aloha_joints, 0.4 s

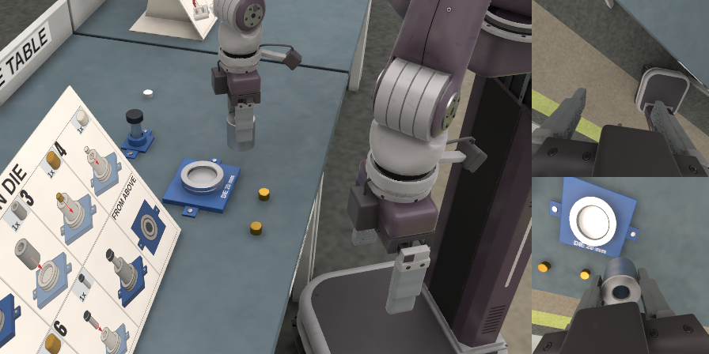R joints -24 51 29 90 1 10 24, 396 -36 104, 0 0 -100, 0 -100 0, 49. L joints 42 23 40 89 0 28 -42, 341 442 232, 0 0 -100, 0 -100 0, 94. Torso joints 830. Base. Camera 607 899 781, -21 -74 -64, -97 25 3
[0.735, 0.401, 0.701, 1.555, 0.001, 0.485, -0.736, 1.00, -0.426, 0.889, 0.498, 1.577, 0.011, 0.178, 0.414, 0.53, 0.830, 0.000, 0.000, 0.000]

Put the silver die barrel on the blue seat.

[0.736, 0.398, 0.702, 1.558, 0.002, 0.483, -0.738, 1.00, -0.420, 1.062, 0.359, 1.313, 0.005, 0.402, 0.414, 0.38, 0.830, 0.000, 0.000, 0.001]
